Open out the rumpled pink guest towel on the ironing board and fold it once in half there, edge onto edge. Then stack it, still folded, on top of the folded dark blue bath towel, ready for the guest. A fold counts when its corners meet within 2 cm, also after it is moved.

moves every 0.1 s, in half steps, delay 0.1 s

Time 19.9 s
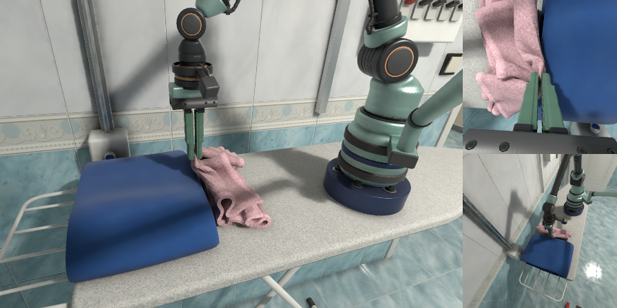C528 R481568370500600500405500467004

R439508479
R438508480
R438506480
R439504479
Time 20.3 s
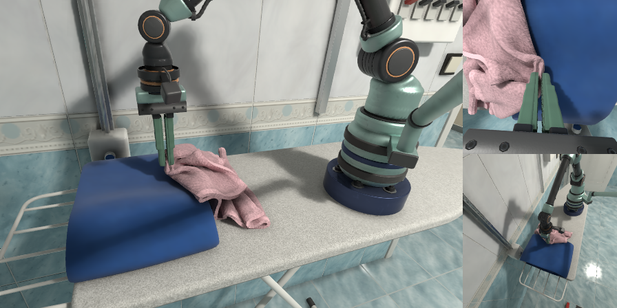C528 R468570365500600500405500467004

R441502480
R449500483
R460500486
R479500493
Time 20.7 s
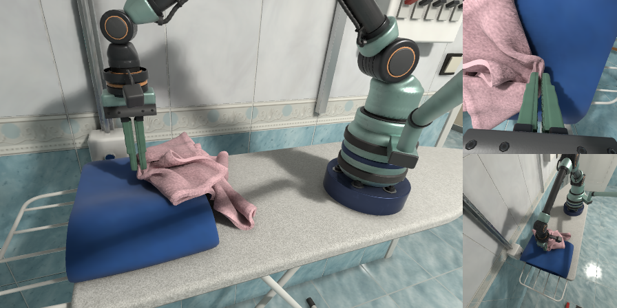C528 R458570361500600500406500467004

hold
R499500501
hold
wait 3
R499500499500500500522
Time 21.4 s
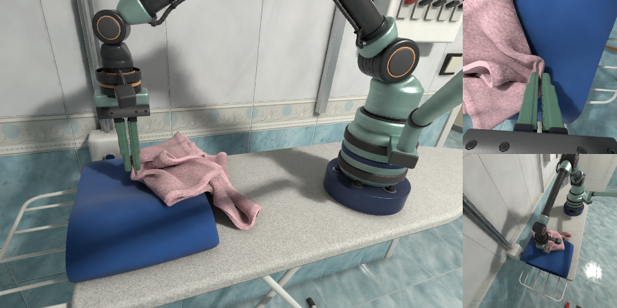C528 R457570361500600500406500467004

hold
hold
hold
hold
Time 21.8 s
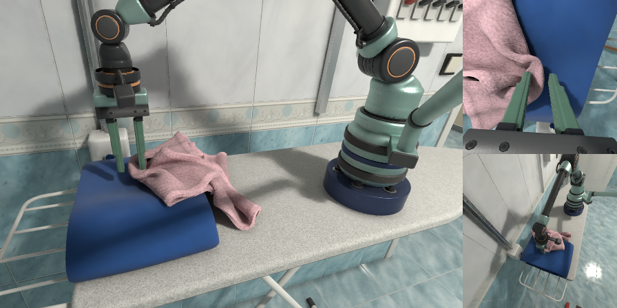C528 R456570361500600500406500467026

hold
R501478501
R503454500500500500510
R511436500
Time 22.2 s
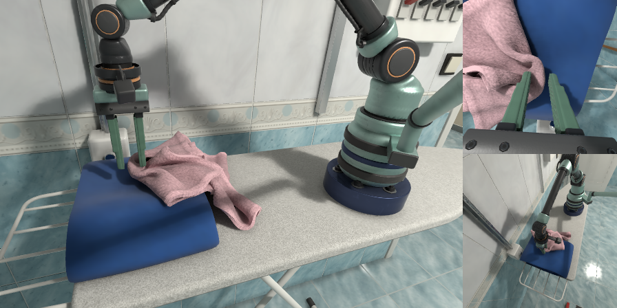C528 R457565361500600500406500467026

R527426496500500500532
R552424493
R574426491501500499504
R583438490
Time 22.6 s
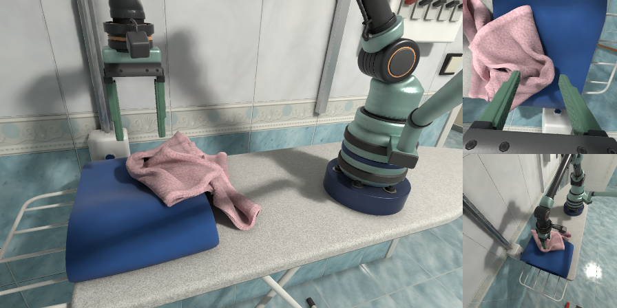C528 R467549360499600500405499467061

R586448487
R590458488
R590466488
R582478488
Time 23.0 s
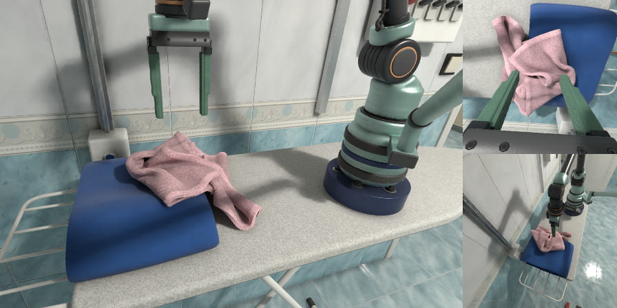C528 R486539358499600500405499467061

R565488489
R537494494
R513498499
hold
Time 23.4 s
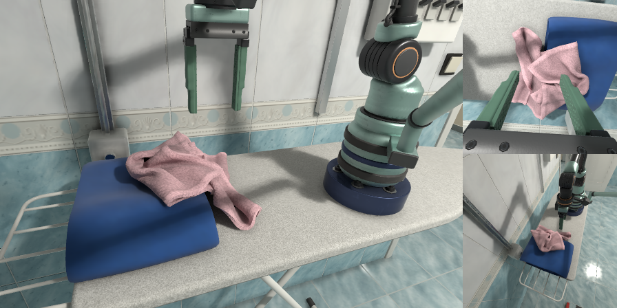C528 R495538356500600500406500467061

hold
R499504521500484500494
R500508545500466500487
R500516559500454500500
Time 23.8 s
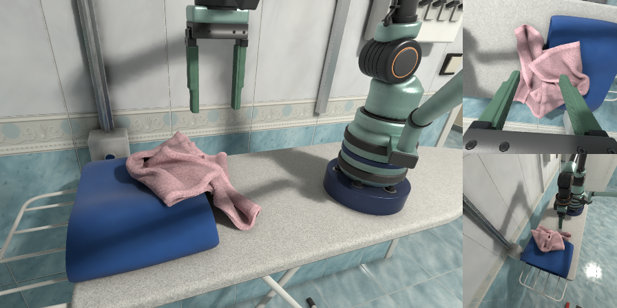C528 R495538361500600500410500456048

R500522565500448500494
R502530569500446500500
R500534568500444500496
R499540566500444500500
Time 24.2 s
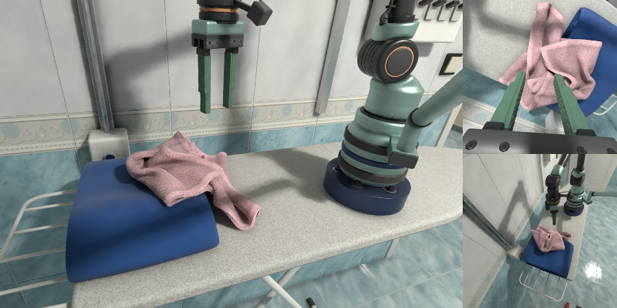C528 R495545376500600500434500425038

R499544564500444500500
R499548564500442500500
R497552562500444500500
R497556562500442500500
